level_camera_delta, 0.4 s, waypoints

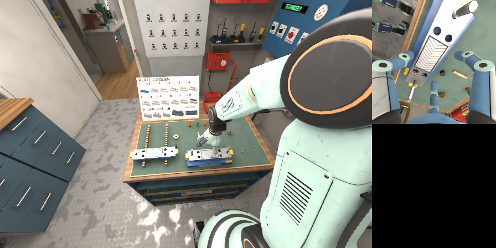R 129 579 338, 0 100 0, -8 0 100, 92, tips 0 -54 147, 47 27 147, -47 27 147. Base. Head -5 49. Camera 680, 0 75 66, 100 0 0

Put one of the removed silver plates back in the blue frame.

R463452502500500500501t500500500i500500500m500500500 B500500500
